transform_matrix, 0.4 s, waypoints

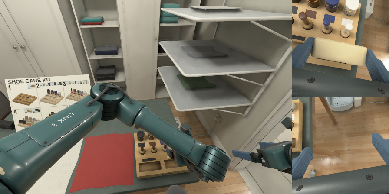R 422 -294 1014, 55 28 -79, 45 -89 0, 110. L 398 -63 968, 57 20 -80, 32 -95 0, 91. Base. Head 12 38. Camera 114 17 1435, 77 16 -62, 21 -98 0
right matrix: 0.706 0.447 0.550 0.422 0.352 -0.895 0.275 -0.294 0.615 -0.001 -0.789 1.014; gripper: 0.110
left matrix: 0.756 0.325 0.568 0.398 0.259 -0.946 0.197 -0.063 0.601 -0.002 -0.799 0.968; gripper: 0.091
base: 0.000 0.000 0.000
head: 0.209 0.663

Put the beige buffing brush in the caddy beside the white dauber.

right matrix: 0.706 0.446 0.550 0.422 0.352 -0.895 0.275 -0.294 0.615 0.000 -0.789 1.015
left matrix: 0.756 0.325 0.568 0.397 0.259 -0.946 0.196 -0.059 0.601 -0.001 -0.799 0.943; gripper: 0.085
